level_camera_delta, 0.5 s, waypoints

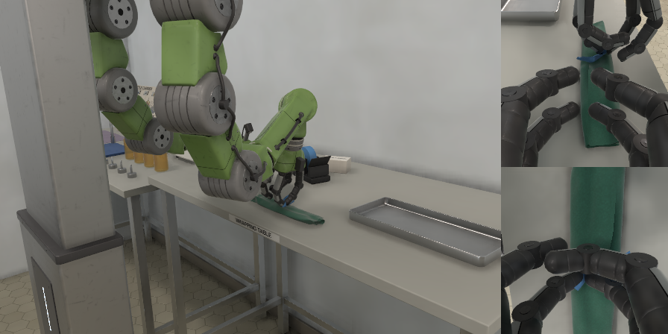R 62 401 1123, -17 97 19, 78 2 62, 0, tips 18 -21 139, 18 -18 115, -18 7 145, -18 -8 145. L 27 368 1227, 52 44 -73, -82 1 -58, 9, tips 18 12 146, 18 -12 147, -18 -12 147, -18 12 147. Base. Camera 1321, -1 27 96, 100 4 0

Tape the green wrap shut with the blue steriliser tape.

R501504500497500501500t500499501i500500500m500494497r500507497 L500500500500500500499i500500500m500500500r500500499 B500500500
